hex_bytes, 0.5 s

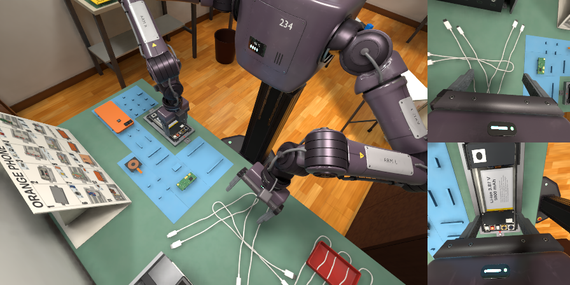R -111 688 528, 0 100 0, 68 0 74, 80. L 122 594 195, -38 91 -18, -70 -15 70, 110. Base. Camera 719, 5 83 55, 100 -6 0

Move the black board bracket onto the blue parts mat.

8027F87F37F98047FF703800800800800800800000800800800
